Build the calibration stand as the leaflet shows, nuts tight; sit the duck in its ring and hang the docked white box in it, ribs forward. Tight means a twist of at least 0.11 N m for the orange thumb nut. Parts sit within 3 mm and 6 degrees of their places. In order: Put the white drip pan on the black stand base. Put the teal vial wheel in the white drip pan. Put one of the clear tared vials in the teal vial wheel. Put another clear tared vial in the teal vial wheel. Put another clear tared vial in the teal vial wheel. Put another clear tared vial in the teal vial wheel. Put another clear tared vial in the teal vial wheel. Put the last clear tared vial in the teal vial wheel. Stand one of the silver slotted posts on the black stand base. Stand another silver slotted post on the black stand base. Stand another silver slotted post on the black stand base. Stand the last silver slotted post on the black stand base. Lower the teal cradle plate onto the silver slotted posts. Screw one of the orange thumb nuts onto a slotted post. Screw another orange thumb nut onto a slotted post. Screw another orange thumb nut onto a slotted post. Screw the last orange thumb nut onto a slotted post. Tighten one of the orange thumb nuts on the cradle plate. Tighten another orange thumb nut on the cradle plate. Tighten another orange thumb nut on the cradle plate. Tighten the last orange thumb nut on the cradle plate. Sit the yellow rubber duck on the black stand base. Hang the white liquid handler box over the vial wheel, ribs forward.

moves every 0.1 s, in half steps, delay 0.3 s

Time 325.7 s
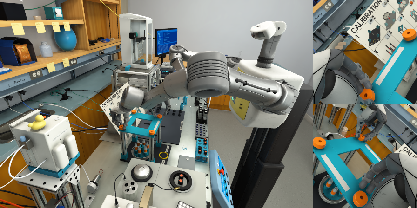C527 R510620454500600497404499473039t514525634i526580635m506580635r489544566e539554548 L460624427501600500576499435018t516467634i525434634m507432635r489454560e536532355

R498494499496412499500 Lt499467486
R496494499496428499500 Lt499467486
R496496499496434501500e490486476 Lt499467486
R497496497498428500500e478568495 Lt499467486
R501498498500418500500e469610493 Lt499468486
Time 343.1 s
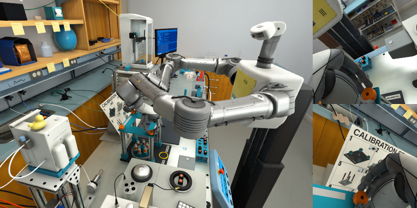C527 R471621465499600501420499560019t516534633i526571635m507568634r489547560e532564529 L498623416500600500400500493020t516467633i526431635m507432635r489453560e529564355

R501498498t499513496m500495498 Lt500484495
Rt499512496 Lt500485495
Rt499513496m500494498 Lt500485496i498509498
Rt499516495i498490497m500493497 Lt500484495
Rt500519494i498489497m500492497 Lt500484495
R502498500500502500500t500516494i498490497m500493497 Lt500487496i499508498m500508497
R502498500500506500500t500506498i499496499m500497499 L500498500500504500500t500495499i500503499m500503499
R502498500500510500500t500499500i500501500m500501500 L500498500500510500500t500501500i500499500m500499500e494494516
R502498500500508500500 L500498502500510502500e494486516
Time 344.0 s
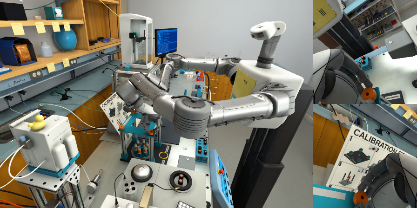C527 R471621465499600501420499560019t516535633i526571635m507569634r489547560e532564529 L498623416500600500400500493019t516467633i526431635m506432635r489453560e529564356

R502496500500502500500t500499500i500501500m500501500 L502496501500502502500t500501500i499500500
R502490500500478500500t500499500i500501500m500501500 L502488500500476500500t500501500i499500500m500500499e504486493
R502482500500450500500t500497500i500502500m500502500 L501482498500446500500t500503500i500498500m500498500e512484472
R505486503500420500500t499493500i500506500m500506500r500499503 L503484497500416500500t499506500i500494499m500493500r500501503e525496444
R505494505498400500500t499492500m500507500r500499505 L505492497500396502500t499507500i500492499m501491500r500501505e538502422
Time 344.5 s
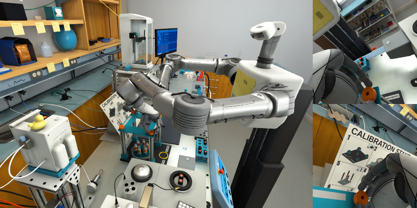C527 R471621465500600501422499563023t516533633i526573635m507571635r489547560e532564527 L497623416500600500400500496023t515468634i526429636m506430635r489453560e529561357

R505498505498388499500i500503500r500499506 L505498497500384500500m501493500r500501506e552496411
R505498505498388499500t499497501r500499506 L506498499502382500500t499503500i500498500m501498500r500501506
R504498507498388500500r500498505e530492563 L506498499502382501500r500502505e563474416
R502498508496392501500r500498504e523478544 L506498499502384501500r500502504
R501496506496400499500e513466517 L504498499502394501500m500501500
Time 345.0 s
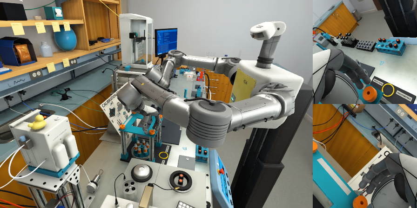C527 R471619464500600502401500488038t514524633i526578635m507578635r489546566e537561544 L497621416500600498435499424040t514476634i526420635m507420635r489455566e537558341

R500496506496410499500 L504498499503406503500
R499496504498416500500 L506498500503412503500
R498498500498418500500e483558473 L507498502502414501500
R502498500498420499500 L508498506502416501500e515534478
R502502501499416496500 L508500506502412501500e501556487
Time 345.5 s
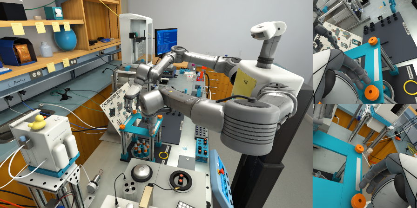C527 R471619465499600501446500416039t514523634i526578635m507579635r489543571e542556553 L498621415501600498522498403040t514477634i526421635m507421635r489457571e552549324

R500498500500404498500 L505500505501400504500
R502500500500396498500 L503500503501388504500
R502500500500404498500 L501498506501382504500
R504500499501426498500 L502498508501386504500
R506498500501460498500 L502498508499400502500e431514577
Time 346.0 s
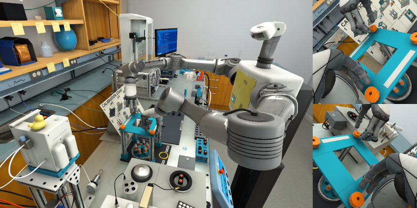C527 R470619465499600499521500402039t514523634i526578635m507579635r489543571e536567542 L499622416502600499586498450040t514477634i526421635m507421635r489457571e555554320

L504496507496422501500
L504494507496458501500
R507498502502500500500 L505498505
hold
hold
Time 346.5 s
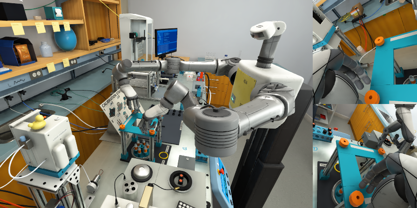C527 R470619465500600499560499420039t514523634i526578635m507579635r489543571e531568521 L498622416500600501595499531040t514477634i526421635m507422635r489457571e541560335

hold
hold
R508498506
L503496503
hold
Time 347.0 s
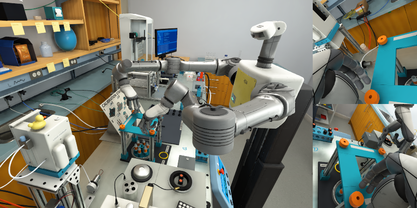C527 R470619464500600499560499420039t514523634i526578635m507579635r489543571e531568520 L498622416500600501594499533040t514477634i526421635m507422635r489457571e539560337

hold
hold
R505506503t501504500i500498500m500498500 L503504503t500498500i500502500m500502500
R505510503t501506500i500494500m500494500 L503508505t501495500i500505500m500506500
R503510503t501506500i500491500m500491500 L505508505t501492500i500508500m500509500
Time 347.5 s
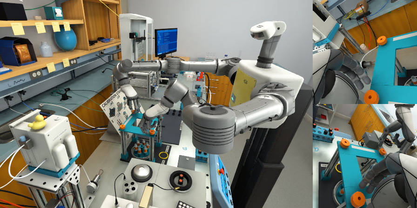C527 R471619465500600499560499420039t514523634i526578635m507579635r489543571e531568521 L498621416500600500594500533040t514477634i526421635m507422635r489457571e539560337

R505506503t501505500i500495500m500496500 L504504501t501495500i500504500m500505500
Rt501504500m500496500 L504502499i500504500m500504500
R505502503500504500500t500506498i499497499m500498499 L502502501500504500500t500498500i500504500
R504500501500522500500t501516495i499492498m500493498r500500497 L502500501500524500500m500502500
R504500501500546500500t502524491i498487496m500489495 L502500500500550500500t500501500i500499500
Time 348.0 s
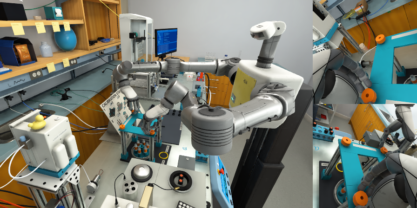C527 R471622465500600499560499420024t515531634i526571635m507571635r489543571e531569521 L499623417500600500594500533026t515470634i526428635m507430635r489457571e539562338

R507498502500570502500t502525491i498486496m499489496r500500497e521502594 L504500499500576500500t500492498i499503499m500504498r500500499e547490443
R507496502499588502500t502525491r500500497 L504498499500592502500t502481495i498508498m499508497r500500497
R507496502498596500500t502524491r500500497 L506496499502600501500t503473491i498512496m499512495
R504498501498598500500t502523492i498487496m500491497r500500497 L503498497502604500500t502475491r500500497
R504498501499596502500t501519493i498489496m500493497r500501497e530458561 L501498496502602500500t502476492i498513496m500513495r500500497e536462470
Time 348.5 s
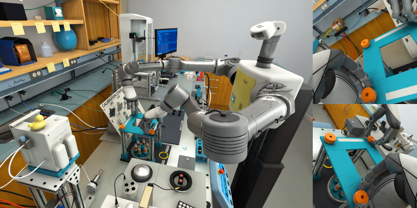C527 R470622465500600501527501404018t516534633i526569635m506567634r489543568e533570533 L499624417501600499600499494022t515469634i526431635m507432635r489457570e545561330

R506498499497594503500t501516495i498490497m500495498r500501497 L499498496502600500500t501479493i498512497m500512496r500500497e516442496
R506498499497586503500t500514496i499492498m500496498r500501497e515490525 L497498497504592499500t501480493i498511497m500510496r500500497
R506498499497578503500t500514496r500501498 L498498499502584500500t501483495i499509498m500509497r500499497
R502498500499576502500t500513496i499492498r500501499 L498498499502580500500t500488497i499507498m500507498r500499497e473478532
R501498498499580502500t500513496r500502499 L498498499500584500500t500490497i499506498m500506498
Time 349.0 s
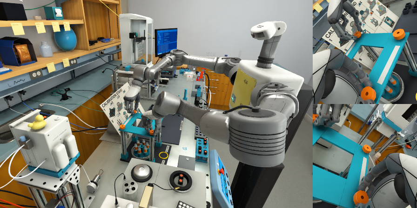C527 R471622465500600501446501416018t516534634i525569635m506567634r489544562e541562553 L499624416501600498557498418019t516467634i526431635m506433635r490457565e555552321

R503498495500584502500t500512496 L498498499502588500500t499492498i499505499m500505499r500499498
R503498495500590500500t500513496 L500498500501596498500t499493498m500504499e443546551
R501498496500596500500t500514496 L500498500500602498500t499493498r499499499
R501498498502598501500t500516495i499491497m500494498 L500498502498604499500t499494498r499498499
R502496500502596501500t500516495e467500411 L499500504498604499500t499495498e436532588
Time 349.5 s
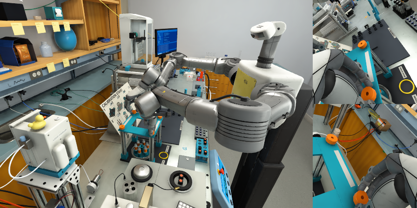C527 R471622466500600500404500472019t516534634i526570635m506568634r489547560e541566552 L498624416499600500487500401020t516467634i526431635m506432636r489455561e549550327

R501496498502586501500t500517494i498490497m500494498 L499500504498604499500t499495498
R501498498504572499500t500518495 L501498504498602499500t499493498m501505498e449516591
R504498499504542499500t500517495 L501498504498592499500t499490498i498507498m500506498
R504496499502518501500t500518494 L501498504498576500500t499488497i498508497m500507497
Rt500516495 L501498504498546500500t499488497
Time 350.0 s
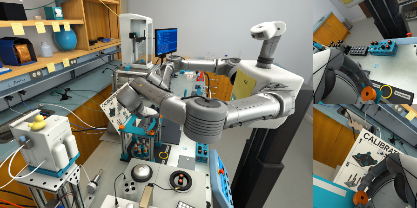C527 R471622465500600499413500549018t516534633i526569635m506567634r489547560e534568535 L498624416500600501413500450020t516468633i526431636m506432636r488453560e535558344

R502498501t499515495m500495498 Lt499489497
Rt499514496i499491498 Lt499489497
Rt499514496 Lt499487496m500507497
Rt499514496m500496499 Lt499487496i499509498
Rt499513496i499492498 Lt499487496m500508497
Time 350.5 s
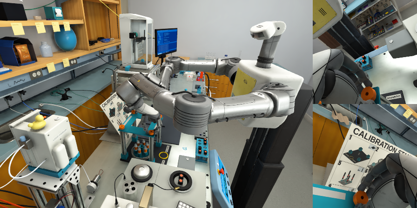C527 R471622465499600500420499560019t516534634i525569635m506567634r489547560e532569529 L498624416500600501400500492020t516467634i526431635m506433635r488453560e529560356

R500498500t499512497 Lt499487496
Rt498510497i499493498m500497499 Lt499487496
Rt498510497 Lt498488497m500507498
R502498500t498509497i499494498m500498499 Lt498489497i498508497
Rt498508497 Lt498490497m500506497
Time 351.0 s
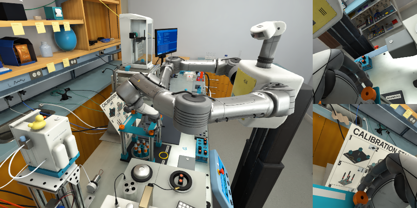C527 R471622465499600501420499560019t516533634i526569635m506568635r489547560e532569529 L498624416500600500400500492019t516467633i526431635m506433635r488453560e529560356

Rt498509497 Lt498491497i498506498
R502498500500502500500t499505499i499497499m500499499 L500498500498504500500t499496499i499503499m500503499
R502498500500508500500t500500501i500500501m500500501 L500498500498510500500t500499500i501500500m500500501
R502498500500510500500i500501500m500501500 L502498501500510502500t500501500
R502496501t500499500 L502496500i500500501m500499500
R502492501500488500500i500501499m500501499 L502492500500488500500t500501500i499500500e502492500
R502484501500460500500t500499499i500501500m500501500 L502484500500460500500t500501500i499499500m500499500e510486481
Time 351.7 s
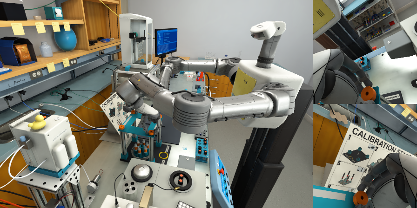C527 R471622465499600501422499563022t515532634i526570636m506569635r489547560e532569528 L498624416500600500400500496022t516468634i527430635m506431636r488453560e529560357

R503484503500432500500t499495499i500505500m500505500 L504482499500428500500t499505500i500496499m500496499e520488456
R505488503500408500500t499493500i500507501m500509501r500498505 L506486499500402500500t499508500i499492499m500490498r500502505e534486432
R505496503498392500500t499494500i500506500r500497507 L505494497500388500500i499492499m501491498r500501505e546486418
R503498503498386499500r500497507 L503498497502382500500i499496500m501495500r500501506
R503498505498386499500t500498500r500499506e532492570 L504498499502382501500i500500501m500500501r501501506e563476414
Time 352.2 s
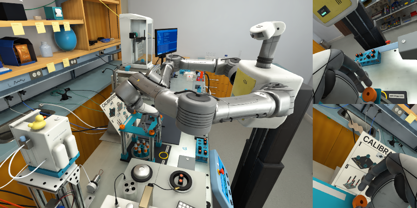C527 R470620465500600501406499535029t515528634i526574635m506573635r489547560e534567534 L497622416500600499407499463030t515472634i526426635m506427636r488453560e531557352

R501496506496388501500 L504498499502382501500m500502501
R501496506496396501500 L504496499502390501500i500501500r500501503e560454442
R501496504496410501500r500500501 L504496501502404501500r500501502e547442466
R499496502498420499500 L504496501503416503500
R499496502498426499500 L505498503503422503500
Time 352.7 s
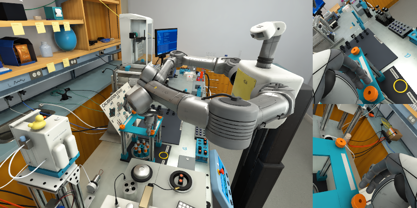C527 R471620465500600501419501441039t514523634i526579635m506579635r489543571e541564553 L498622415501600498483498401040t514477634i526421636m507421635r489456570e546551331

R500498500498428499500e481538466 L507500504502426501500e517512479
R502498500498430499500 L508500506502428501500e510556473
R502498500500424498500 L505500505502422501500e500578477
R502498500500410500500 L503500503501406504500
R502498500500402498500 L503498503501392504500
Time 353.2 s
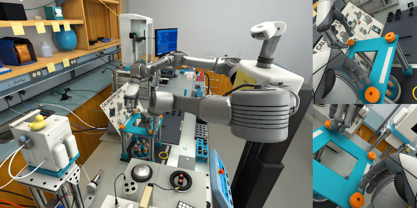C527 R470619465499600500475500403040t514523634i526579635m506579635r489543571e540564551 L498622416502600498553498415040t514477634i525421635m507421635r489457571e555541324

R504498499500406498500 L503498505501384504500
R504498501501424498500 L503498505500386502500e431520571
R507498502502456500500 L504498507499398502500
R507496502 L504496507497422503500
L504496507496456501500
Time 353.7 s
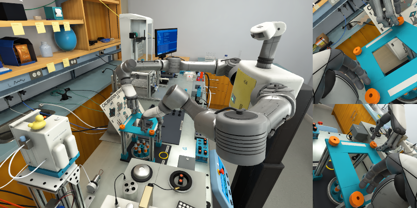C527 R470619465499600498550499414040t514523634i526579635m506579635r489543571e532569529 L498622416501600501599499488040t514477634i525421635m507421635r489457571e550556325

hold
hold
hold
hold
hold
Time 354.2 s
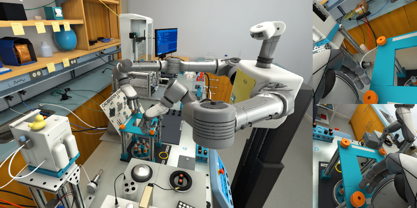C527 R470619465500600499560499420040t514523634i526579635m506579635r489543571e531568521 L498622417500600500594500533040t514477634i525421635m507421635r489457571e539557337

R505498505
R507498504
L504498501
hold
hold
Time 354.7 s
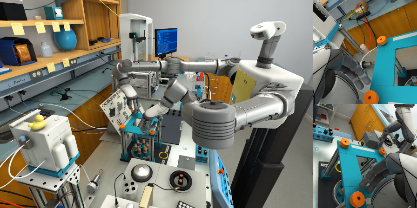C527 R470619465500600499560500420040t514523634i526579635m506579635r489543571e531568521 L498622417500600500594500533040t514477634i525421635m507421635r489457571e539557338

R504504501m500499500 L502504501t500501501m500501500
R505508503t500503500i500496500m500496500 L505510503t500497501i500504500m500505500
R505510503t501507500i500493500m500492500 L505510503t501494500i500507500m500505500
R503506503t501509501i500493500m500495500 Li500510500m500505500
R505502503t500503500i500495500m500495500 L503502503t501495500i500505500m500505500
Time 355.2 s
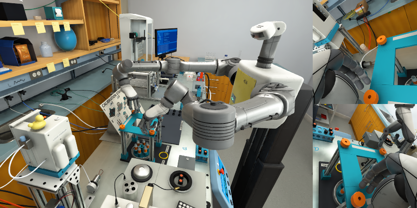C527 R471620465500600499560500420039t514523634i526578635m506578635r489543571e531569521 L498622416500600500594500533040t514477634i525421635m507422635r489457571e539558338

R505500503500504500500t500503500i499500500m500496500 L504502501500504500500i500504500m500505500
R505500503500524500500t500502499i499499499m500499499 L504500501500524500500t501497500
R505500503500546500500t501511498i499495499m500496498r500500498e511502559 L504498499500548500500t500495499i500503499m500502499e531494457
R507498502500570500500t502519494i499490497m500492496r500500497 L504498499500574500500t501485496i499508498m500506497r500500497
R507498502498588500500t502525491i498486496m500488495r500500497 L504498499500592500500t502477492i498512496m499510495
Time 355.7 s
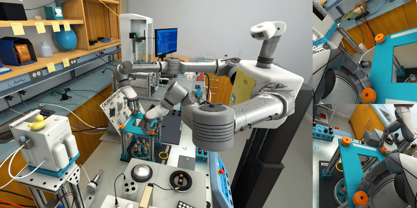C527 R470622465500600499558500419024t515531634i525572635m506570636r489543571e531570522 L499624417500600500595500530024t515470634i526431636m507431636r489457571e539559338

R507498502499596502500t502524491r500500497 L503498497502602500500t502480494i498511497m499508497r500500497e561482437
R507498502499598502500t502524491i498486496m500488496r500500497 L501498496502604500500t501482494i498512496m500508497r500500497
R504498501498596500500t502524491r500500497 L501496496502602500500t501483495r500500497
R504498501496592501500t502522492i498487496m500489496r500501497 L499498496504598499500t501485496i499510497m500506498r500500497e516442498
R506498499497584503500t501520493i498489497m499491496r500501497 L497498497504590499500t500486496i499509498r500499497
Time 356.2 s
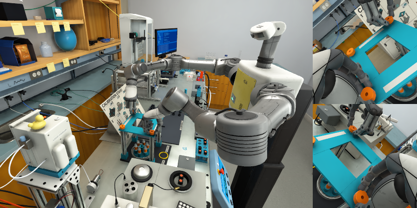C527 R471622466500600501493501400019t516535633i526570635m507569634r489543567e537569544 L499624416501600499591498459019t516467634i525431635m506433634r489456568e550556324

R506498499497576503500t501517494i498490497m499493497r500501497 L497496495502580501500t500488497i499508498m500505499r500499497
R503498497499576502500t501514496i498491498m500494498 L495498497500580502500t500490497i498507498m500504499r500499497e476514518
R503500497500584502500t500513496r500501498 L498498499500588500500t500491498m500503499r500499498
R503500495500592502500t500513496i498491498m500495498 L500498498500598498500t500493498i499507498m500503499r500499498
R501498498500598500500t500512497i499492498r500502499 L500498500501604498500t500494498i499507498m500503499r500499499
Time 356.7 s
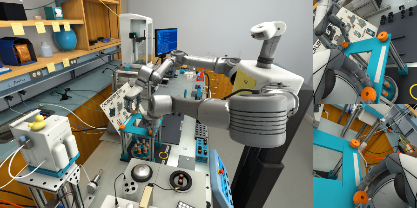C527 R471622466500600500426500433018t516534633i526570635m506568635r489545562e542563555 L499624416500600499533499406019t516467634i526431636m507433635r489455563e554544323

R501498498500598500500t500511497i499493498m500496498 L500498502501606498500t499494499r500499499
R503498497502598501500t500510497 L501500504500606498500t499494498i499508498
R503498497504594501500t500510497i499494498m500497499e467508411 L501500504498604499500t500491498i499509498m500504499e434528591
R501498498504584499500t500511497 L499500504498602499500t500491498
R502498500502566500500t500512496i498493498m500496499 L499498504498600500500t500491498i498508498e446504596
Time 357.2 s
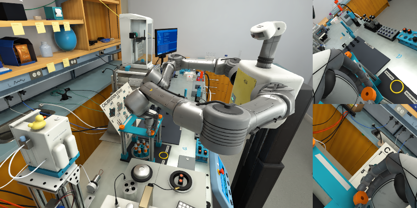C527 R471622466500600499400500509019t516533634i526570635m506568634r489547560e538568546 L498624416499600501449500414020t516468634i526431636m507432635r489454560e543556332

R502498500502538501500t501514496m500495498 L501498504498590500500t500493498i498507498
Rt501514496i498492498 L501498504496570501500t499495498i498506498m500503499e471496565
Rt501515495i499491497m500494498 L501498504496540499500t499496499m500502499
Rt501515495 L500498502t499495499i499507498r500500501
Rt501515495 Lt500491498i499509498m500504499
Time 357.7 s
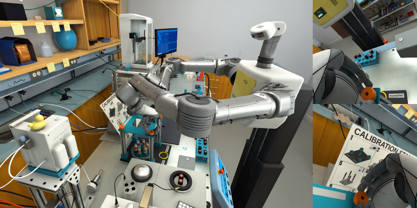C527 R471622465499600500420500560019t516534634i526570635m506568635r489547560e533570530 L498624416500600501402500481020t516467634i526431636m507433635r489454560e531560352

Rt501516495 Lt500489497m500505498
Rt500515496 Lt500490497
Rt500510497i498493498m500496498 Lt499492498i498508498m500504499r500500499
R502496500t500510497 Lt499493499i498507498m500503499
Rt500510497m500497499 Lt499494499
Rt500511497 Lt499495499i499506498m500502499
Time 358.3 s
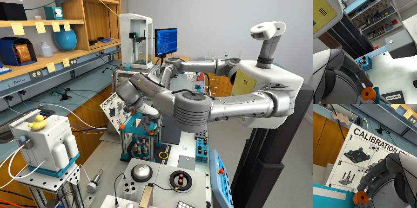C527 R471622465499600501420499560019t516534633i526570635m506568635r489547560e532570529 L498624417500600500400500492020t516467634i526431636m507433635r489454561e529559356

R502498500t500512497m500496499 Lt499497499m500501499r500500501
Rt500512496 Lt499498500i499505499r500501502
Rt500510497i499493498 Lt499499499i499504499m500501500r500501503
R502498500500504500500t500505499i499497499m500498499 L500498500500504502500i500502499r500500501
R502498500500510500500t500499500i499500500m500501500 L500498502500510502500t500499500i500500499m500501500r500499498
R502498500500510500500i500501500 L502498501500510500500t500500501i500499500m500499500
R502496501t500499500m500501500 L502496500t500501500
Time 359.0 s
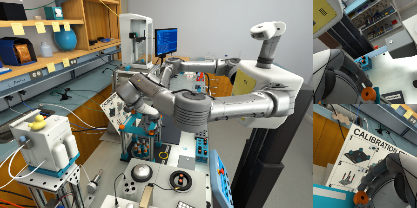C527 R471622465499600501420499560019t516534633i526570635m506568635r489547560e532570529 L498624416500600500400500492021t515468634i526430636m507432635r489455562e529559356

R502490501500482500500i500501500m500501500e501488512 L502490500500482500500t500502500m500499500
R504482501500456500500t500498500i500502500m500502500e507482537 L502482500500452500500t500503500i500499500m500498500
R505484503500426500500t499494500i500505500m500506500r500499502e517486566 L504484499500422502500t499505500i499495499m500494499r500501502
R505492505500404500500t499492500i500506500m501508500r500498505e525494584 L504490499500400502500t499507500i499492499m500491499r500502505
R504498507498390499500m501506500r500499506e532494593 L504498499500386500500i500494500m500493500r500503507
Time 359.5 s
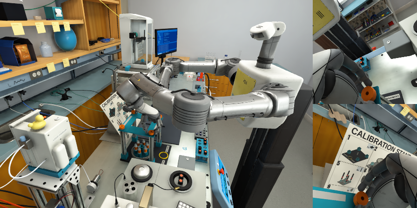C527 R471621465500600501420499560023t515532634i526572635m506571635r489547560e532570529 L497624416500600500400500493025t515469634i526428636m507430636r489454560e529559356

R501498506498386499500r500499506e531494583 L504498499502382500500i500498500m500497500r500502507
R501498506498388500500r500499505 L503498497502382500500i500501500r500501505
R503498503496388501500r500498504 L503496497502382501500r500500503e566458426
R503498503496398499500e511472520 L504498499502392501500
R501496504496412499500 L504496501503406503500r500500501e546442468
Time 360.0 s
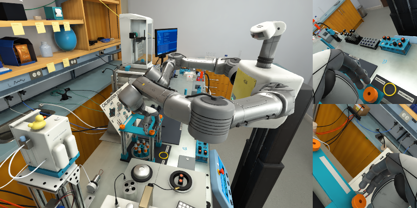C527 R471619465500600502402501482039t514524634i526578635m507579635r489545567e539566548 L498622416500600498440498420040t514477634i526420635m507421635r489457568e539554338

R500496506498424500500r500500501 L504498501503418503500
R499498504498426500500 L506498500503424503500
R500498502498428499500 L509498504502428501500e518520475
R500498500498430499500 L509498504502428501500e509566471
R501498498500422498500 L505500503502416501500e497580480
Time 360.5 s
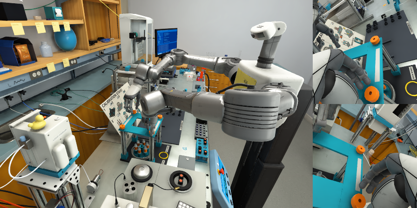C527 R471619465499600501449500414039t514523634i526578635m507579635r489543571e541561553 L497622416501600498526498403040t514477634i525421635m507421635r489457571e553541326

R501500498501404498500 L502498501501398504500
R501498498500400498500 L503498503501388504500
R502500500500408498500 L503498505501382504500
R504500501501434498500 L504498507500390502500e430522575
R509498502501466498500 L504496507499402502500e433506579
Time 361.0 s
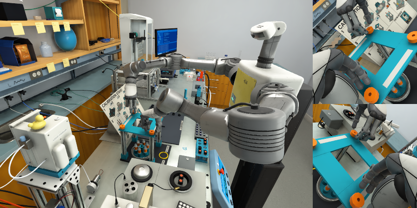C527 R470619465499600500516500401039t514523634i526578635m507579635r489543571e535567540 L498622416502600499584498445040t514477634i525421635m507421635r489457571e554552322

R509498504 L503494505496430501500
L503496505496466501500
L503496503496490501500
L504498499
hold
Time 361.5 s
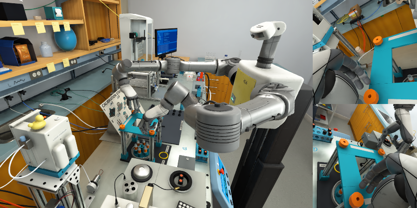C527 R470619464500600498560498420039t514523634i526578635m507579635r489543571e531568521 L498622416500600502596499529040t514477634i525421635m507421635r489457571e541557336

hold
hold
hold
R505498505
R507498504
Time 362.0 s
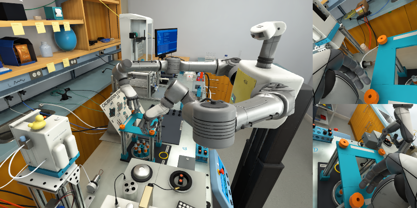C527 R470619464500600499560499420039t514523634i526578635m507579635r489543571e531568520 L498622416500600500594500533040t514477634i525421635m507421635r489457571e539557338

R507498504
hold
hold
R503504503i500499500m500499500 L503504503t500498500i500501500
R503510503t501504500i500496500m500496500 L503508503t501495500i500505500m500504500
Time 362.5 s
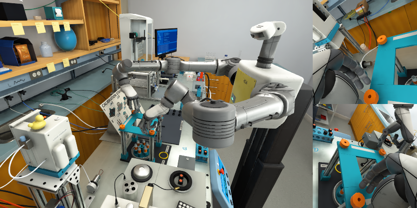C527 R471619465500600499560499420039t514523634i526578635m507579635r489543572e531568521 L498622416500600500594500533040t514477634i525421635m507421635r489457571e539557338

R505510503t501507500i500492500m500492500 L503508503t501495500i500508500m500507500
R504506501t501509500i500496500m500495500 L502504501t501495500i500505500m500510500
Rt500503500i500495500m500495500 Lt501496500i500505500m500504500
R504500501500504502500t500502500i500500501m500496500 L505498503500504500500t501496500i500504500m500504500
R503500503500522502500i500499500m500499500 L505498503500524500500t500498499i500501500m500501500
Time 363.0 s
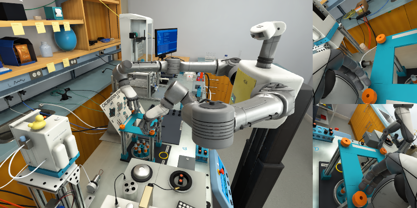C527 R470621465501600499560499420031t515527634i526574635m507574635r489543571e531569521 L498623417500600500594500533032t515473634i525426635m507425635r489457571e539558338

R503500505500546500500t501510497i499495498m500497498r500500498 L502498501500550500500t501490497i499504498m500504498r500499499
R505498505500572500500t502521493i498488496m499491496r500500497e521502594 L502498501502576500500t502480494i499509497m500508497r500500497
R507498504500588500500t502526491i498485496m499487495r500500497 L504498499502594500500t502475491i499512496m500511495r500500497
R507496502498596500500t502524492r500500497 L503496497502602501500t502476491r500500497e562480435
R505496503499598502500t502524491m500490496r500500497 L503496497502602501500t502475491i498513496m499511496r500500497
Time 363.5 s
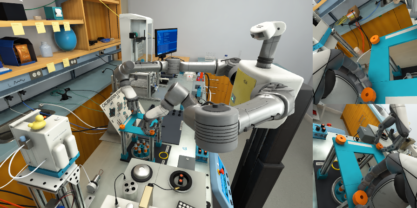C527 R470622465500600500547500412021t516533633i526571635m507570635r489543571e532570528 L499624417501600500599500517022t515468634i525430635m507431635r489457571e542558334

R504498501499596502500t502522492m500491497r500500497 L501496498502602500500t502477492r500500497
R506498500497592503500t501517495i498490497m500494498r500500497 L499498496502598500500t501478492m499510496r500500497e516444498
R506498500497586503500t500515495i499491497m500495498r500501497e515488527 L497498497502590500500t501481494i498512497m500509497r500499497e501460506
R506498499497578503500t500512496i499492497m500496498r500501497 L497496497502580500500t501483494i498511497m500507497r500499497e485460524
R503498497499576502500t500510497i499494498m500497499 L498498499502580500500t500485496i498510498m500506498e473500525
